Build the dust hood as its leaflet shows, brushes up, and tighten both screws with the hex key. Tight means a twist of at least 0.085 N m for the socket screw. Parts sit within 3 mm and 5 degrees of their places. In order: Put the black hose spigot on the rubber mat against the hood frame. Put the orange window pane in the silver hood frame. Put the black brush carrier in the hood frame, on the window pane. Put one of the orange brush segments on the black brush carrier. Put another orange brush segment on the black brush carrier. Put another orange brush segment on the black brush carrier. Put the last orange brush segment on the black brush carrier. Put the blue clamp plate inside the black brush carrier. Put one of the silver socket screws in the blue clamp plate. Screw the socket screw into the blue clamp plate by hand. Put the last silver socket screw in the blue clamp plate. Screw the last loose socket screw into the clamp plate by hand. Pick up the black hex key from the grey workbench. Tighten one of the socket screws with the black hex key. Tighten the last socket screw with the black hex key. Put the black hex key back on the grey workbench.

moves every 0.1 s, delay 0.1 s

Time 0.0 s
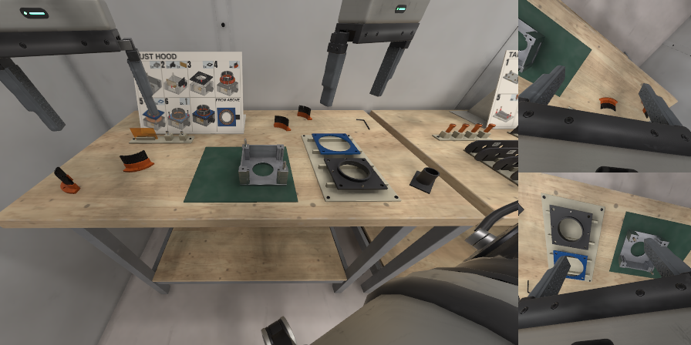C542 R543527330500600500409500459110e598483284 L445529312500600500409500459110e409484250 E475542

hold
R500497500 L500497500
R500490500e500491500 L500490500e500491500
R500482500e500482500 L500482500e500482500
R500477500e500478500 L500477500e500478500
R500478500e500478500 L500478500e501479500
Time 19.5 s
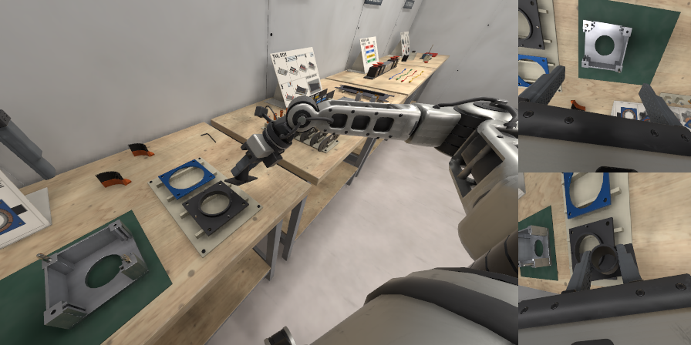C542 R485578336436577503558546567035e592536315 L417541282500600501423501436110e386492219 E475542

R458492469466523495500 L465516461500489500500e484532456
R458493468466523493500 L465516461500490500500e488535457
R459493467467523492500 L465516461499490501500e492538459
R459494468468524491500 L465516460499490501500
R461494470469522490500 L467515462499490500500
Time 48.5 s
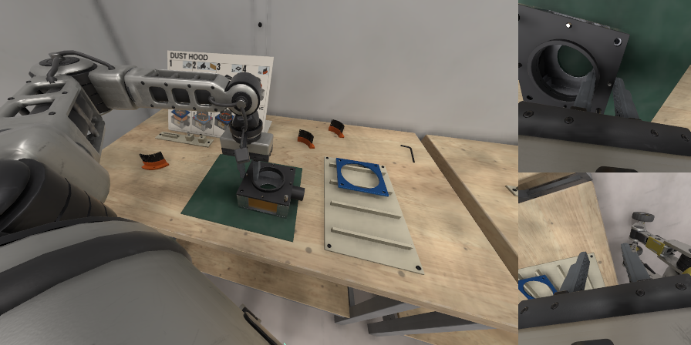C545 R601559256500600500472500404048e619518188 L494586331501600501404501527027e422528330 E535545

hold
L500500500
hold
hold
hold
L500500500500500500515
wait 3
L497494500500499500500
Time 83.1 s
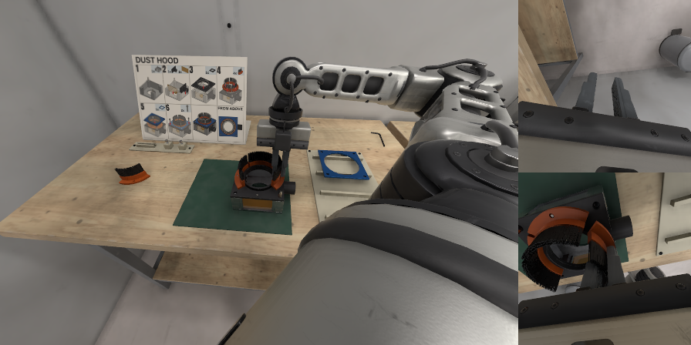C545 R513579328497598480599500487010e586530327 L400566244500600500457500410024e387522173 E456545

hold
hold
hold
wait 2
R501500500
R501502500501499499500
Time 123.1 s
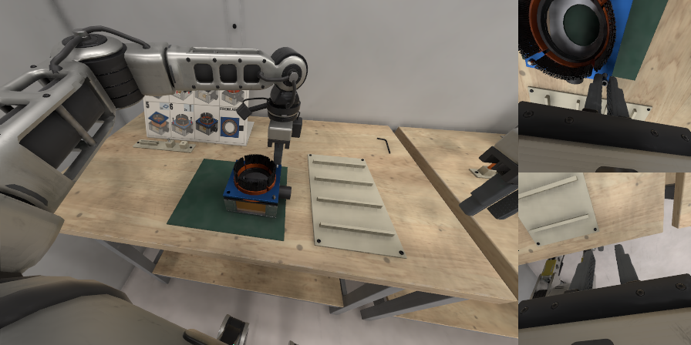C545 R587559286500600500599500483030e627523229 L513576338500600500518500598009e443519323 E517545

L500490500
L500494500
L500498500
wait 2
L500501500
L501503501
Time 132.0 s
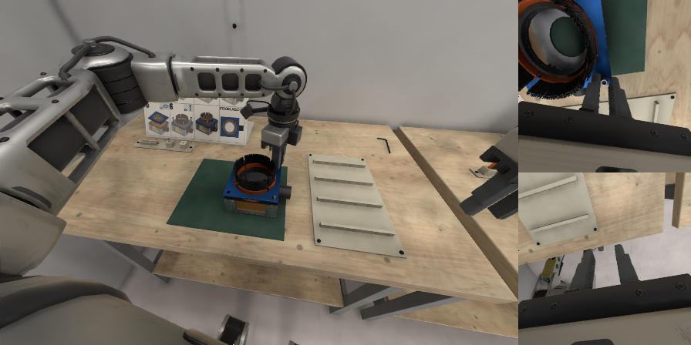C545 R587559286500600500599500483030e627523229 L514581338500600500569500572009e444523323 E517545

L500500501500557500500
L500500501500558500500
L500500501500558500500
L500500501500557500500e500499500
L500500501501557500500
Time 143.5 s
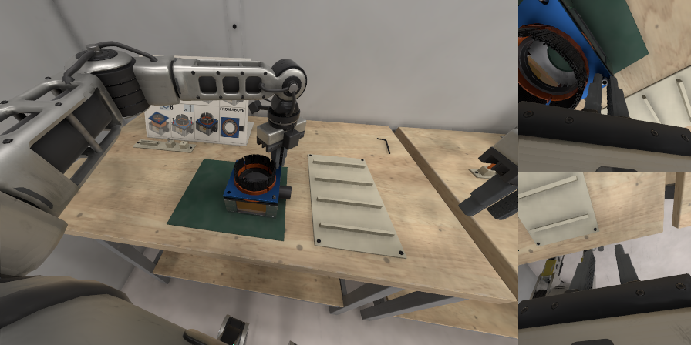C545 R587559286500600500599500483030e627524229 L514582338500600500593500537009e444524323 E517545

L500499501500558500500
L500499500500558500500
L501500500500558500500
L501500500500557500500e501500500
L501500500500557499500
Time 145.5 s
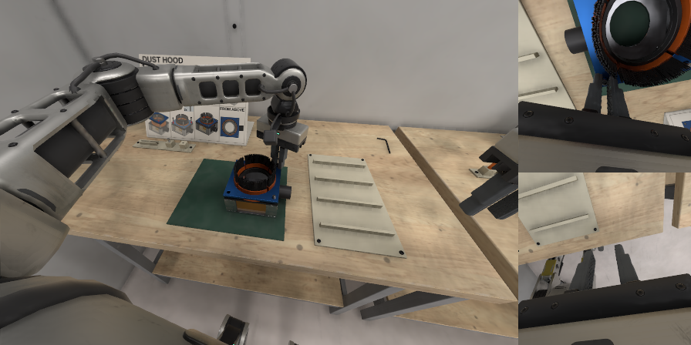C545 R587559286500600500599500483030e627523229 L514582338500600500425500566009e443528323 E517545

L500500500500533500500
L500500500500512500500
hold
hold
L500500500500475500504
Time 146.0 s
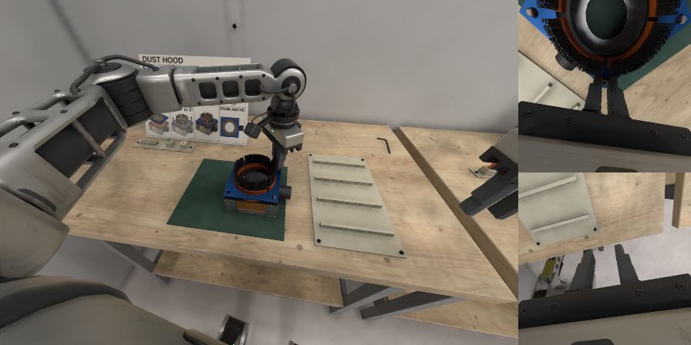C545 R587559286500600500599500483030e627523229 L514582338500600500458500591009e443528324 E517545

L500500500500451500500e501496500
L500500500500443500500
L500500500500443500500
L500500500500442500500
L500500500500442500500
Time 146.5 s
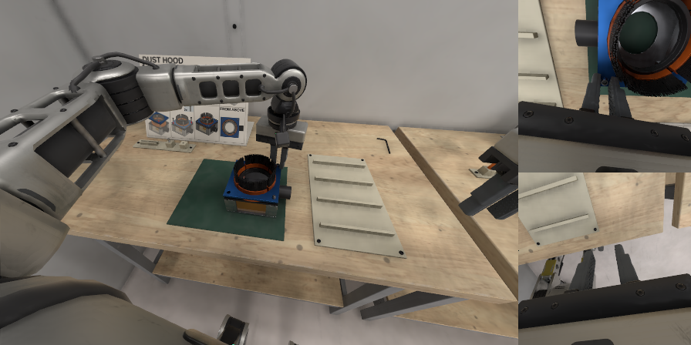C545 R587559286500600500599500483030e627524229 L514582338500600501401500513013e444527323 E517545

L500499500500442500500
L500499500500443499500
L501500500500443499500e501495500
L500500500500442500500
L500499500500442500500
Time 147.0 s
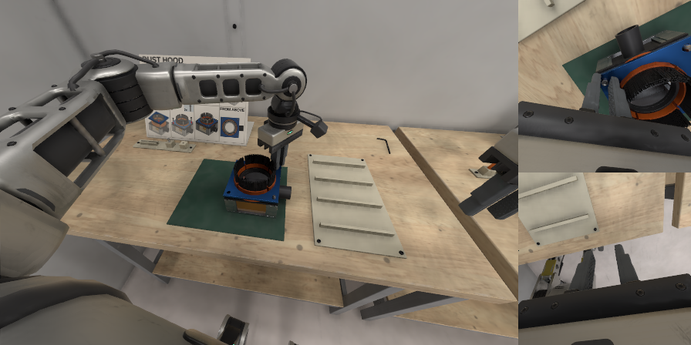C545 R587559286500600500599500483030e627524229 L514582338500600500434500425013e444527323 E517545

L500500500500443500500
L500500500500443500500
L500500500500442500500
L500500500500442500500
L500500501501442500500
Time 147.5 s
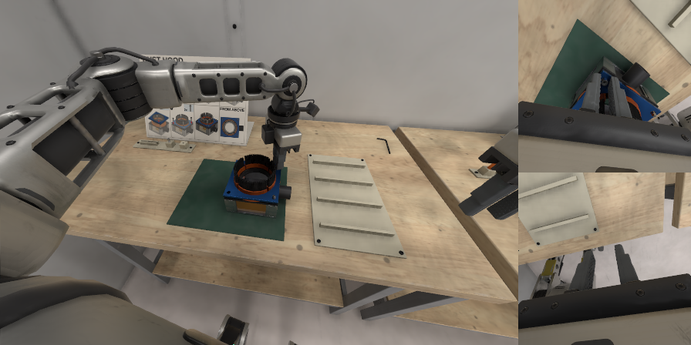C545 R587559286500600500599500483030e627524229 L514582339500600500536500407013e444526323 E517545

L500500501501442500500
L500500500500443500500
L500500499500443500500e501496500
L500500500500442500500
L500500500500442500500
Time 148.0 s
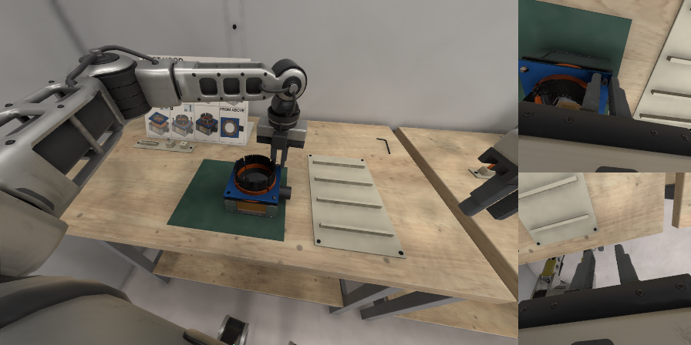C545 R587560286500600500599500483030e627524229 L514582339499600500599501489013e444525323 E517545

L500501500500443500500
L500500500500443500500
L500500500500442500500e499494499
L500500500501442500500
L500500500500451500500
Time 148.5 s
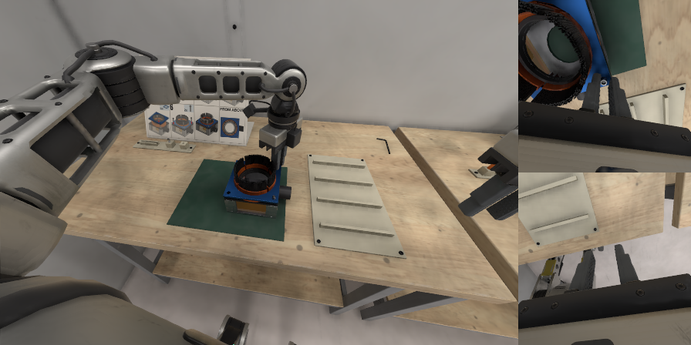C545 R587559286500600500599500483030e627524229 L514582339500600500547500588013e444523323 E517545

L500500500500491500500
L500501500500533500495
L500501500500554500500
L500500501500558500500
L500500501500558500500
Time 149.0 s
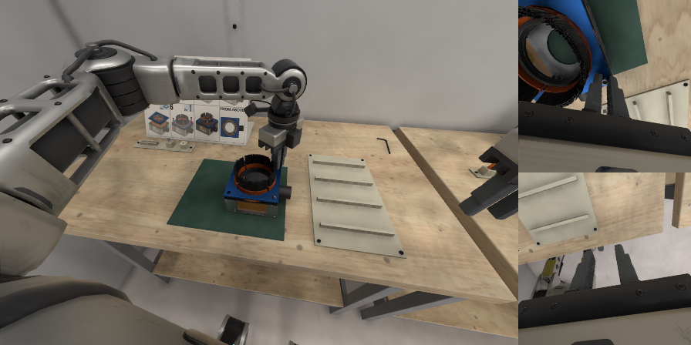C545 R587559286500600500599500483030e627524229 L514582339500600500583500556009e444524323 E517545

L500500501500557500500
L500500501500557500500
L500500501500558500500
L500500501500558500500
L501500501501557500500
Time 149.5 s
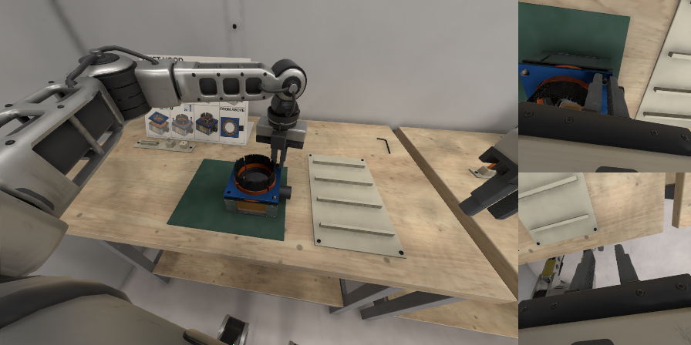C545 R587559286500600500599500483030e627524229 L514582339499600500588500452009e444526323 E517545

L501500501501557500500
L501500501500558500500e501499500
L501500501499558500500
L501500500500558499500
L501500500500558499500
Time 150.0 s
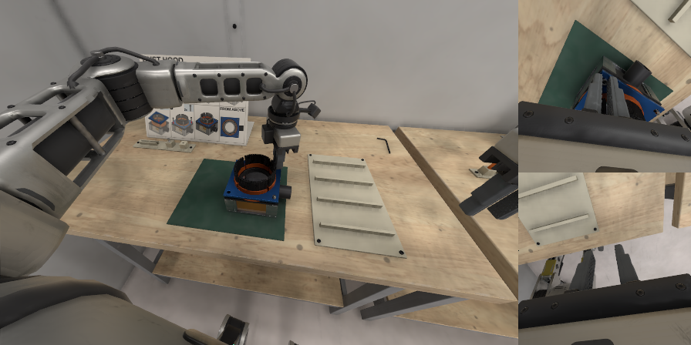C545 R587559286500600500599500483030e627523229 L514582339499600500510500400009e444526324 E517545

L501500500500558500500
L501500500500557500500
L501500500500557500500
L501500500500558500500
L501500500500558500500
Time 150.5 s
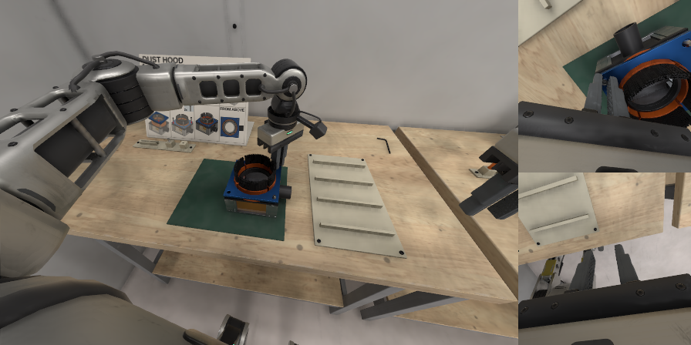C545 R587559286500600500599500483030e627523229 L514582339500600501411500454009e444527324 E517545

L501500500500558500500e501497500
L501500500499558500500
L501500500499558500500
L501500500500557500500
L501500500500557500500
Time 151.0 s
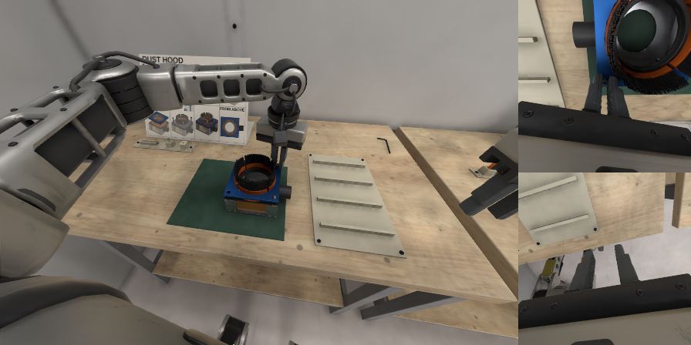C545 R587559286500600500599500483030e627523229 L514582338500600500418500558009e444527324 E517545

L501500500500554500500
L501500500500534500500
L501499500500512499500
hold
hold
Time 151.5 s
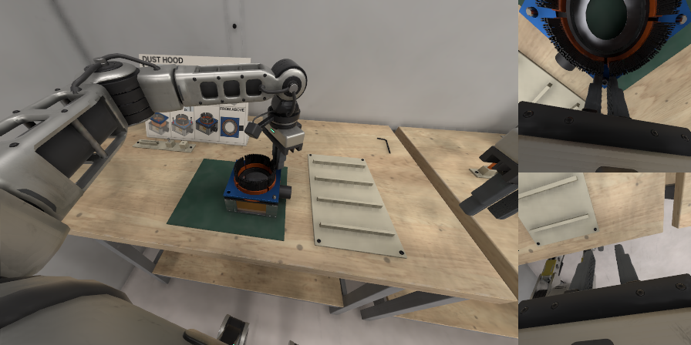C545 R587559286500600500599500483030e627523229 L514582338500600500458500591009e444528323 E517545

L501499500500475500504
L501499500500451500500
L500499500500443500500
L499501500500443500500
L499501500500442500500e500497500
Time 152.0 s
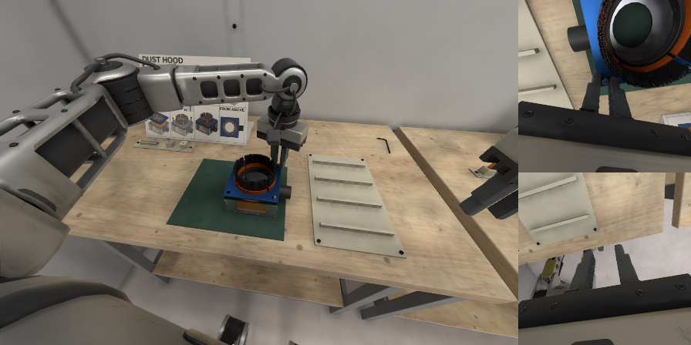C545 R587559286500600500599500483030e627523229 L514582339500600500410500544013e444528324 E517545

L500500500500442500500
L500499500500443500500
L500500500500443500500
L500500500501442500500
L500500500501442500500
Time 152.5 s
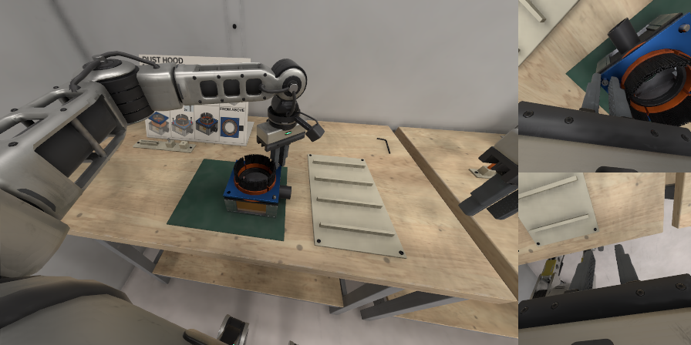C545 R587559286500600500599500483030e627524229 L514582339500600500426500432013e444527323 E517545

L500500500500442500500
L500501500500442500500e501497500
L500501500500443500500
L500500500500443499500
L500500500500442499500
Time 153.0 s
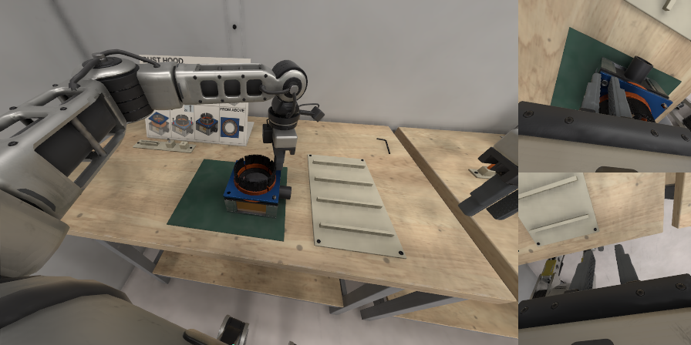C545 R587559286500600500599500483030e627524229 L514583339500600500526500403013e444526323 E517545

L500500500500442500500
L500500500500443500500e502496500
L500500500500443500500
L499500500500442500500
L499500500500442500500
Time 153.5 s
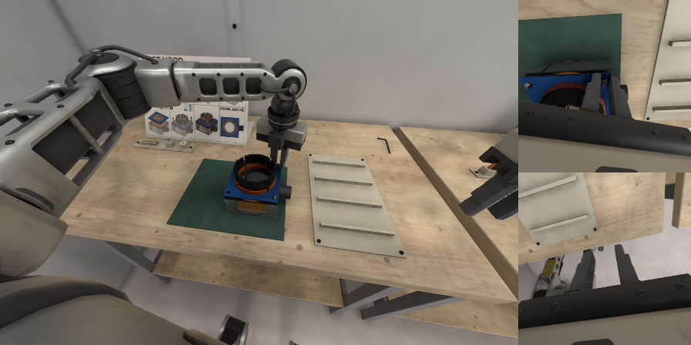C545 R587559286500600500599500483030e627524229 L514582339500600500595500467013e444525323 E517545

L500500500500443500500
L501500500500443500500
L501500500500442500500
L500500499500442500500e502495500
L499500499500442500500
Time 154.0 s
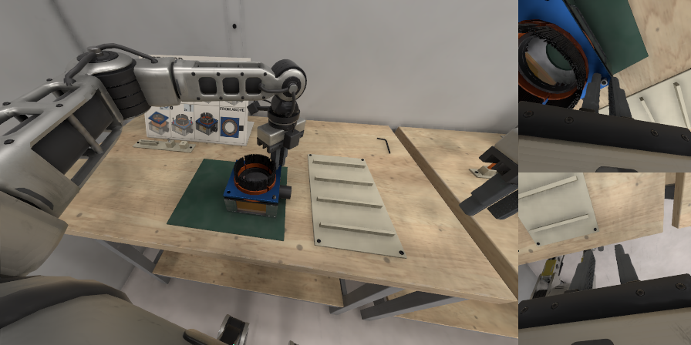C545 R587559286500600500599500483030e627523229 L514582339500600500565500576013e444524323 E517545

L499500500500450500500
L500500500500491500500
L501499500500534500495
L500499500500554500500
L499500500500558500500
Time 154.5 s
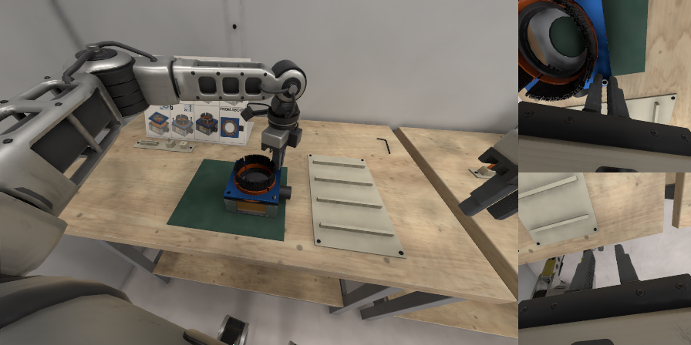C545 R587559286500600500599500483030e627524229 L514582338500600500560500580009e444524323 E517545

L499500500500558501500
L500500500500557501500
L500500500500557500500
L500500501500558500500
L500500501500558500500e501498500
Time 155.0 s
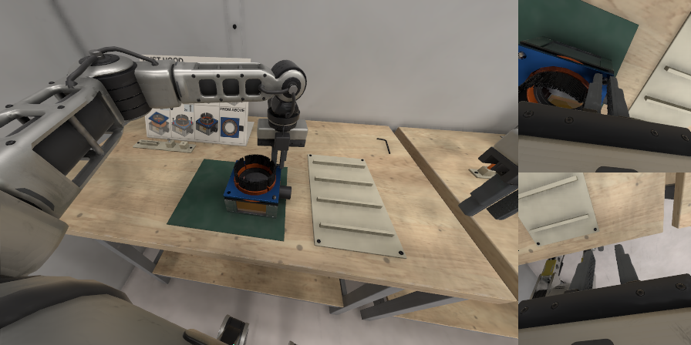C545 R587559286500600500599500483030e627524229 L514582338500600500599500484009e444525323 E517545

L500500501500558500500
L500500501500558500500
L500500501500557500500
L500500500500557500500
L501500500500558500500
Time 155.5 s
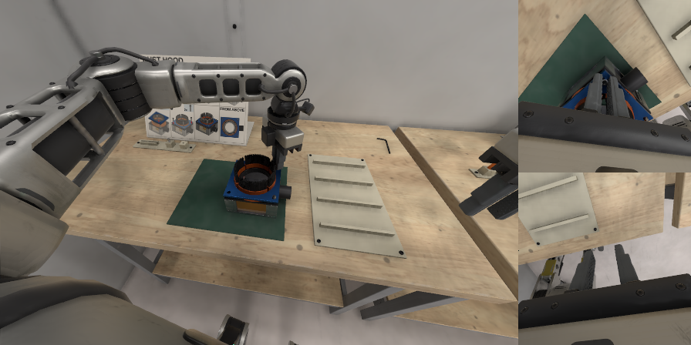C545 R587559286500600500599500483030e627524229 L514582339500600500521500402009e444526323 E517545

L501500500500558500500
L501500500500557500500
L501500500500557500500
L501500500500558500500
L501500500499558500500
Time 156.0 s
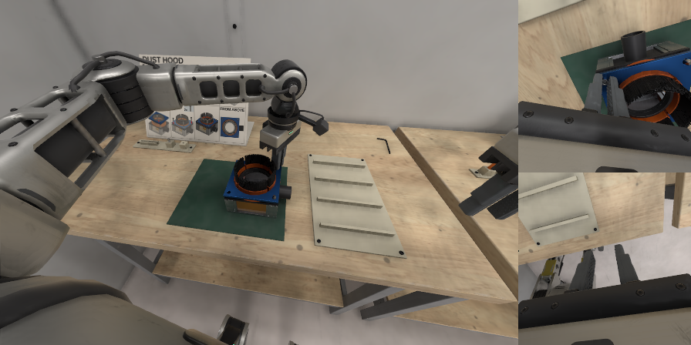C545 R587559286500600500599500483030e627524229 L514582339500600501423500436009e444527323 E517545

L500500500499558500500
L500500500500558500500e500498500
L500501500500558500500
L500501500500557500500
L500500500500557500500
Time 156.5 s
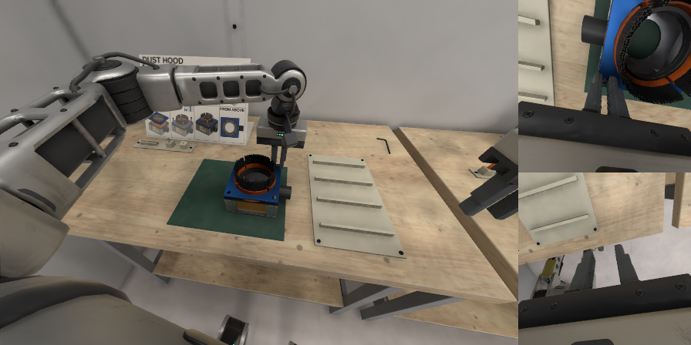C545 R587559286500600500599500483030e627524229 L514583339500600500408500539009e444528324 E517545

L500500500500558500500
L500500500500554500500
L500500500500533501500
L499500500500512501500
hold
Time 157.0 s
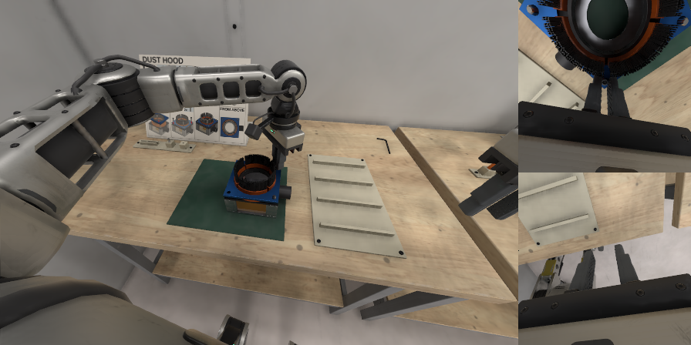C545 R587559286500600500599500483030e627524229 L514583338500600500457500590010e444528324 E517545

hold
hold
hold
L500500500500500500504
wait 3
L500490501
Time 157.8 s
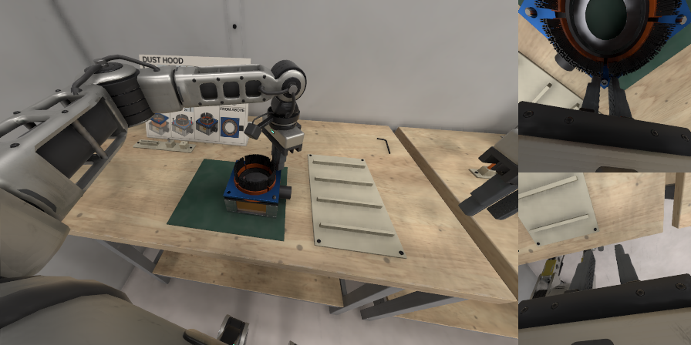C545 R587559286500600500599500483030e627524229 L514583338500600500458500591014e444528324 E517545

L500473501500499500500
L494465503500492500537
L482469508500480500500
L471481513500468500500
L465494515500461500500
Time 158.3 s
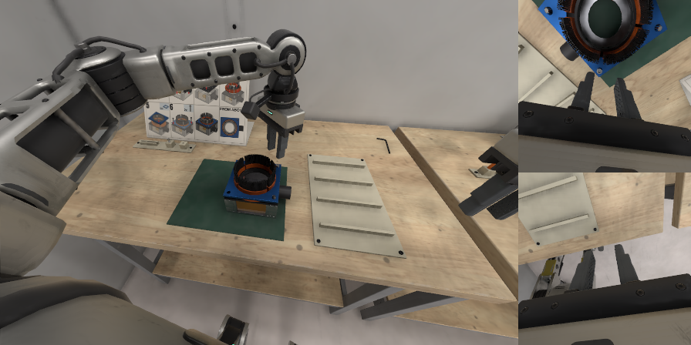C545 R587559286500600500599500483030e627524229 L509569341500600500440500580051e438522323 E517545

L464501517500459500500e471498494
L464504518500458500500e473497493
L464504518500458500500e475501493
L464504518500458500500e475503492
L464505518500457500500
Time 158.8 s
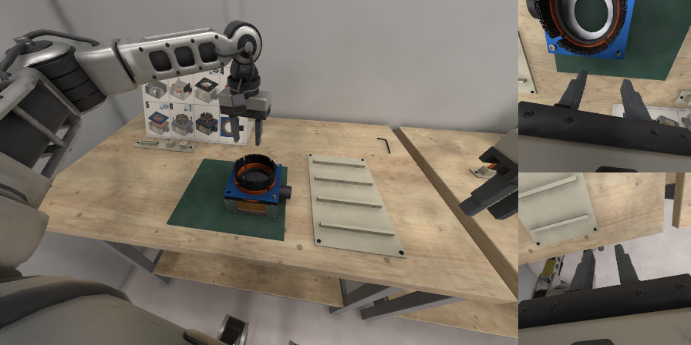C545 R587559286500600500599500483030e627524229 L491569350500600500402500521051e426521320 E517545

L464506517500457500500
L464506517500458500500
L464505517500458500500
L464505517500458500500
L464504518500458500500
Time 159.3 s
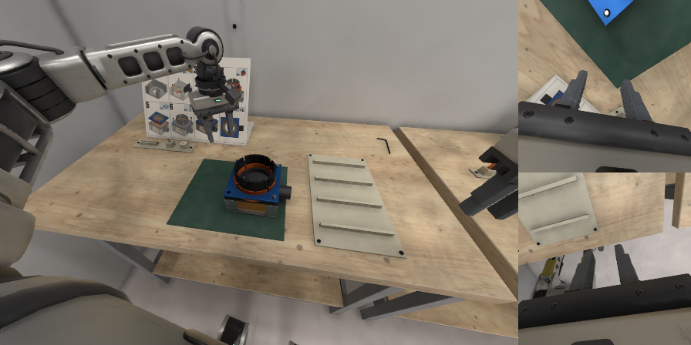C545 R587559286500600500599500483030e627524229 L470573360500600500422500438051e413524315 E517545

L464503518500458500500
L464503517500458500500
L464504517500458501500e491497493
L464504518500458501500e495498497
L464504518500458500500
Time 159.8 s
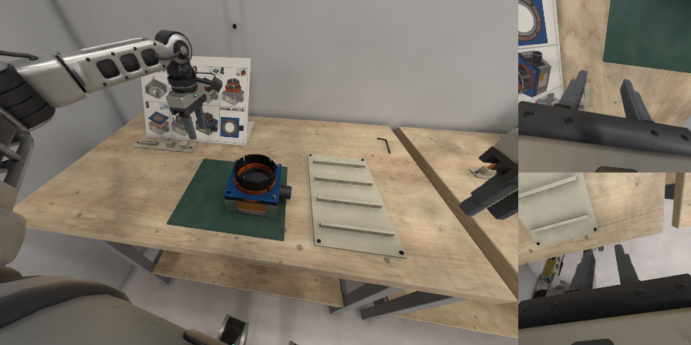C545 R587559286500600500599500483030e627523229 L452574369500600500483500401051e408524312 E517545

L463505517501458500500
L462505517501458500500
L463504518500458500500
L465505518500458500500
L466505517500458501500
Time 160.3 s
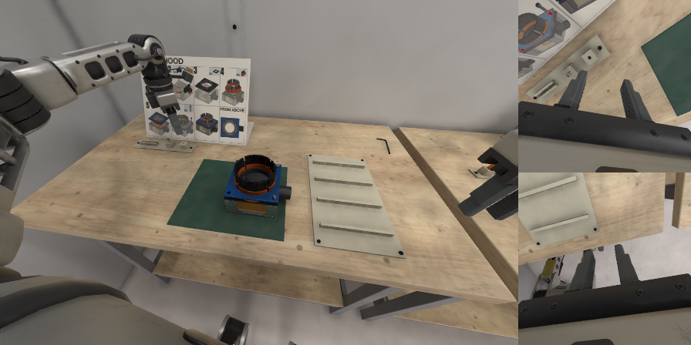C545 R587560286500600500599500483030e627524229 L430577380501600500566499425051e408526312 E517545

L469509516500462501500
L474516513500470500500
L483516509501481500500
L493509504501492501500
hold
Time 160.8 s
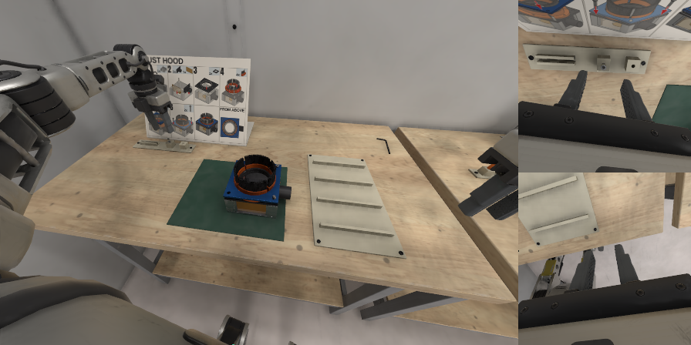C545 R587560286500600500599500483030e627524229 L416584387500600500596500470051e413529315 E517545

hold
hold
L501512501500500500475
L502523502
L502523501
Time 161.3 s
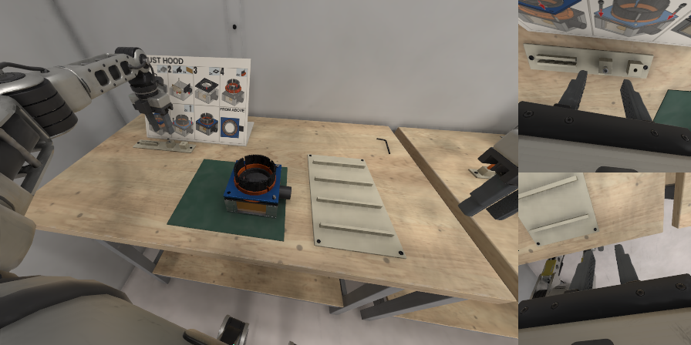C545 R587560286500600500599500483030e627524229 L416587387500600500596500471028e414531315 E517545

L501517500
L500509499
hold
hold
L500500501500501500474
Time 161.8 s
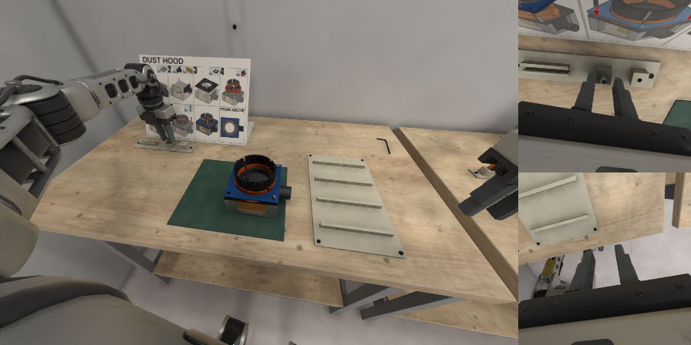C545 R587560286500600500599500483030e627524229 L417594387500600500596500471026e413533315 E517545

hold
hold
hold
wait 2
L500486499500499500500
L502472497500498500500
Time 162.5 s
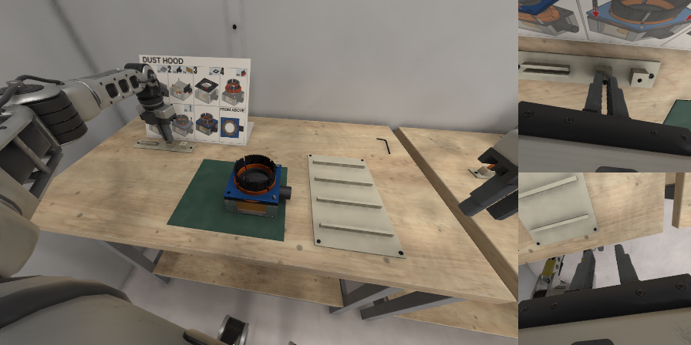C545 R587560286500600500599500483030e627524229 L417593387500600500595500470009e413532315 E517545

L511472488500492500500
L521481476500486500500
L527487469500482500500e473490481
L531489465499479499500e478492483
L534491463499477499500
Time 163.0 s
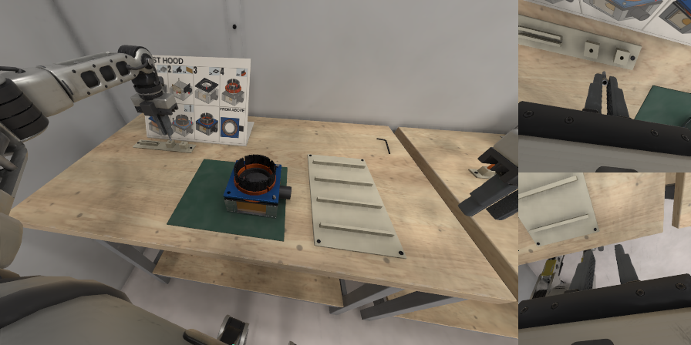C545 R587559286500600500599500483030e627524229 L426581377499600501600501492009e401526307 E517545

L533492464499477499500
L534492464499477499500
L535491464499477500500
L535491463499477500500
L535491463499477499500
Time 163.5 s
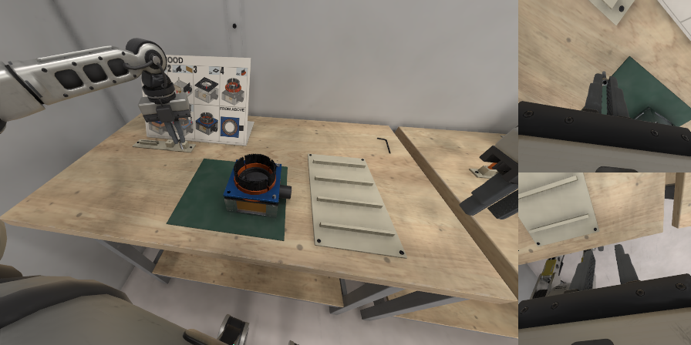C545 R587559286500600500599500483030e627523229 L444576357499600501594500535009e396525303 E517545

L535491462499477499500
L535491462499477500500
L535491462499477500500
L535491463499477500500e511491509
L535492464499477499500e513489510
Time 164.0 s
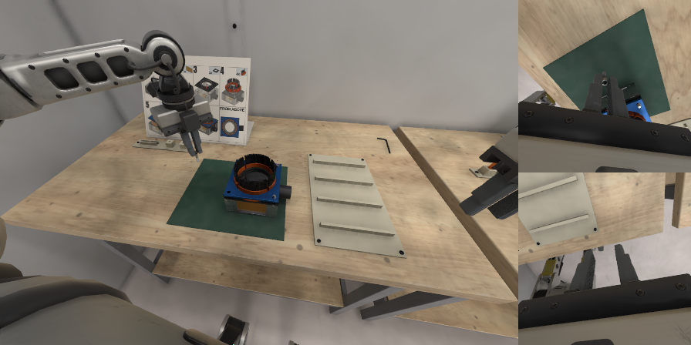C545 R587559286500600500599500483030e627523229 L463571336500600500570500571009e399522305 E517545

L535492464500477499500
L533493464499477500500
L532496465499478500500
L523506476499485500500
L510518490
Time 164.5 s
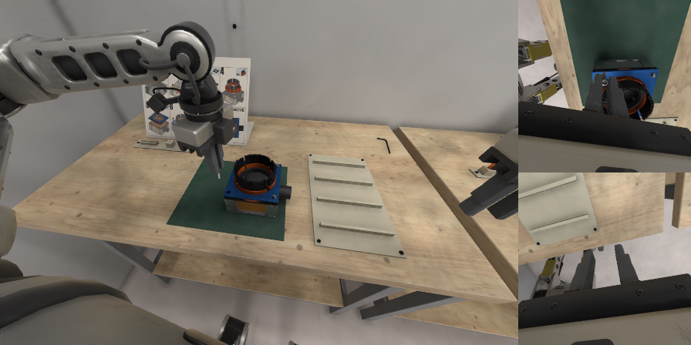C545 R587559286500600500599500483030e627523229 L480568317500600500536500593009e410518312 E517545

L502518498500498499500
hold
L500501500500500500500
hold
hold
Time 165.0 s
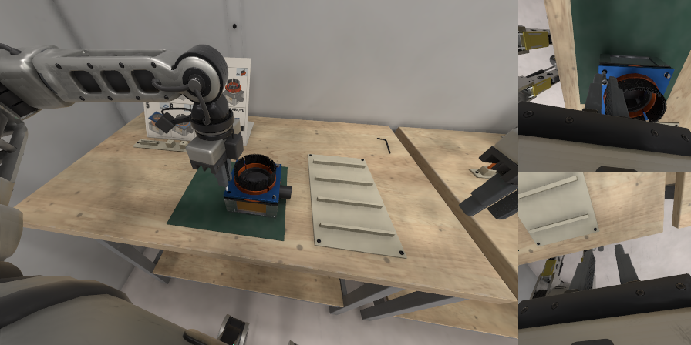C545 R587559286500600500599500483030e627523229 L482573316500600500533500594009e410520312 E517545

L501501501
L502503500
L503504500
L502504500
L501505500
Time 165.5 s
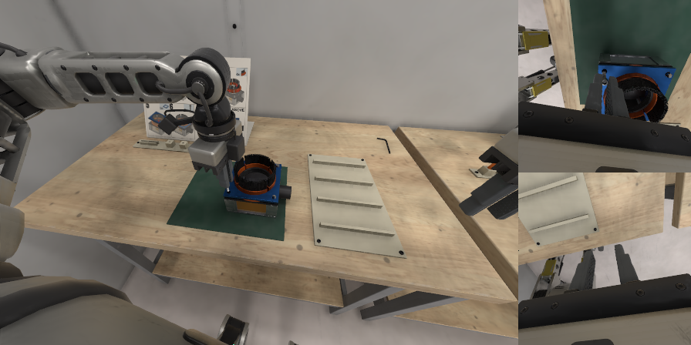C545 R587559286500600500599500483030e627524229 L483575316500600500533500594009e411521313 E517545

L500505500
L500505500
L500506500
L500506500
L500505500
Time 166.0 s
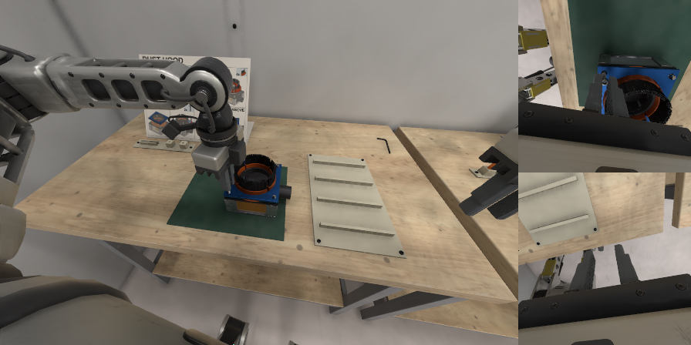C545 R587559286500600500599500483030e627524229 L483577316500600500533500594009e411522313 E517545

L500505500
L500506500
L500506500
L500505500
L500500500
